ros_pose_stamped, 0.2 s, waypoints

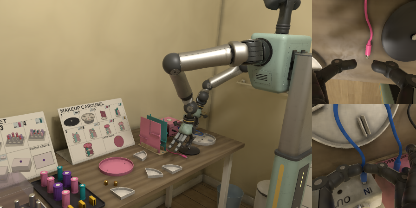R 571 22 834, 8 35 -94, -6 94 34, 1, tips 0 -12 129, 23 78 146, 0 6 131, -23 78 145. L 349 308 846, 3 6 -100, 6 -100 -6, 23, tips 0 21 129, 23 -101 130, 0 -19 130, -23 -103 129. Base. Camera -628 1398 1492, 72 -64 -27, -65 -76 6
right_pose: {position: {x: 0.5710, y: 0.0221, z: 0.8337}, orientation: {x: -0.023, y: 0.983, z: 0.174, w: 0.045}}
right_gripper: {position: 0.0006}
right_thumb: {thumb_x: 0.0000, thumb_y: -0.0118, thumb_z: 0.1295}
right_index: {index_x: 0.0230, index_y: 0.0777, index_z: 0.1455}
right_middle: {middle_x: 0.0000, middle_y: 0.0064, middle_z: 0.1313}
right_ring: {ring_x: -0.0230, ring_y: 0.0781, ring_z: 0.1453}
left_pose: {position: {x: 0.3491, y: 0.3084, z: 0.8458}, orientation: {x: -0.999, y: -0.031, z: -0.015, w: 0.029}}
left_gripper: {position: 0.0227}
left_thumb: {thumb_x: 0.0000, thumb_y: 0.0213, thumb_z: 0.1290}
left_index: {index_x: 0.0230, index_y: -0.1014, index_z: 0.1304}
left_middle: {middle_x: 0.0000, middle_y: -0.0191, middle_z: 0.1304}
left_ring: {ring_x: -0.0230, ring_y: -0.1026, ring_z: 0.1292}
base: {forward: 0.0000, left: 0.0000, turn_left: 0.000}

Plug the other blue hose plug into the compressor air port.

right_pose: {position: {x: 0.5782, y: 0.0226, z: 0.8347}, orientation: {x: -0.026, y: 0.983, z: 0.173, w: 0.051}}
right_gripper: {position: 0.0000}
right_thumb: {thumb_x: 0.0000, thumb_y: -0.0048, thumb_z: 0.1255}
right_index: {index_x: 0.0230, index_y: 0.0776, index_z: 0.1456}
right_middle: {middle_x: 0.0000, middle_y: -0.0046, middle_z: 0.1243}
right_ring: {ring_x: -0.0230, ring_y: 0.0780, ring_z: 0.1454}
left_pose: {position: {x: 0.3493, y: 0.3084, z: 0.8457}, orientation: {x: -0.999, y: -0.032, z: -0.014, w: 0.028}}
left_thumb: {thumb_x: 0.0000, thumb_y: 0.0214, thumb_z: 0.1295}
left_index: {index_x: 0.0230, index_y: -0.1030, index_z: 0.1296}
left_middle: {middle_x: 0.0000, middle_y: -0.0200, middle_z: 0.1304}
left_ring: {ring_x: -0.0230, ring_y: -0.1027, ring_z: 0.1294}
base: {forward: 0.0001, left: 0.0000, turn_left: 0.000}
